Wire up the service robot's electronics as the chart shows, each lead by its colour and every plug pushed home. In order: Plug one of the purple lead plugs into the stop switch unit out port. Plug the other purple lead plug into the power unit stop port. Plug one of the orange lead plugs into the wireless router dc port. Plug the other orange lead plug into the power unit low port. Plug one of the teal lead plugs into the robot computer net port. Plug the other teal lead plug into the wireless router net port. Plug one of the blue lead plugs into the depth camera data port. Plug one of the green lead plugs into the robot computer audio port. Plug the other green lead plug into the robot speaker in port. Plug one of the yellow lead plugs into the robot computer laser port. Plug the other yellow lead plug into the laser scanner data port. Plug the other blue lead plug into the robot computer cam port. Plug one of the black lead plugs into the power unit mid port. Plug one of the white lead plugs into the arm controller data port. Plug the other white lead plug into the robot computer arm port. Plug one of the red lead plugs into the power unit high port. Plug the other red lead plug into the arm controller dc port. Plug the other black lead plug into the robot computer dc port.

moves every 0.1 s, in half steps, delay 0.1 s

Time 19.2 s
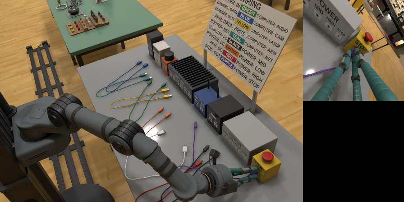C542 R560728393583542538538409518016e457665392

hold
hold
hold
R492490496
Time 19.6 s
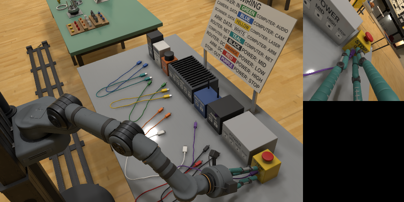C542 R559729392582542538538409518025e457666392

R481476493
R471472501
R466478517
R460488540499496503500
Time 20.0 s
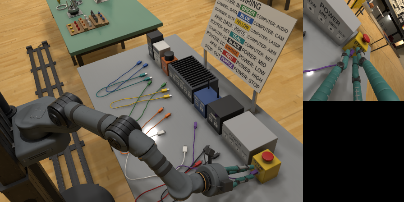C542 R554724392583541538538409518025e456659392

R453496563499492503500
R445500578500482500500
R440502584500470500500
R441502579501462502500
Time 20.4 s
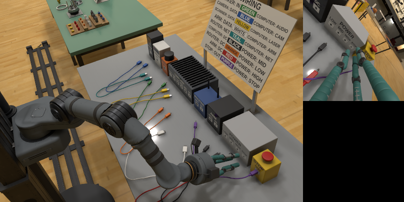C542 R544723406579542545536409522025e454650397

R444502574501460502500
R446500569502460499500
R448502569502460499500
R449502566501462502500e508508506
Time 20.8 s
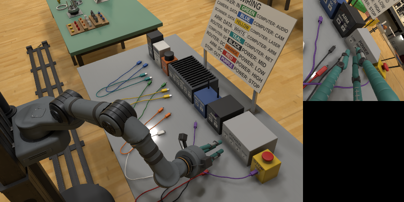C542 R532723421563542565529409531025e454648397

R448502569501462502500e510508512
R447506571500462500500e512508513
R444512570500462500500e516514516
R446518567500466500500
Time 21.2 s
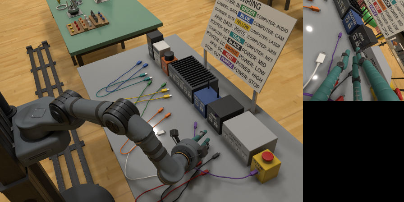C542 R520724436543543580520410538025e456649399

R454526561501474502500
R463526549501482502500
R475522533
R484514517
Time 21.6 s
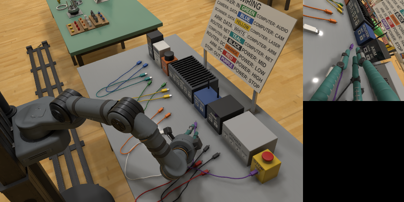C542 R511729448529543586514410540025e458651403

R494506506
hold
hold
R507500517500494500500
R515500535501488497500
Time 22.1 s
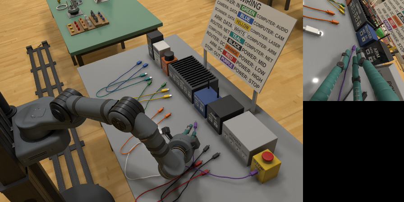C542 R510730449528543586514410540025e459652404

R521500548501486497500
R524502549500488500500
R519510542500492500500
R513522529
